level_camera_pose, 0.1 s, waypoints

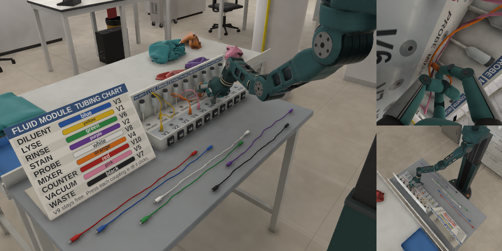R 62 658 1328, -67 48 57, -34 -88 34, 15, tips 0 30 107, 7 4 148, -7 4 148. Base. Camera 1625, 0 54 84, 100 0 0
R515664582433548557466412534015t500500500i500500500m500500500 B500500500

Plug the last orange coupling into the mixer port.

R516668581434550556464413534017i483490488m517491488
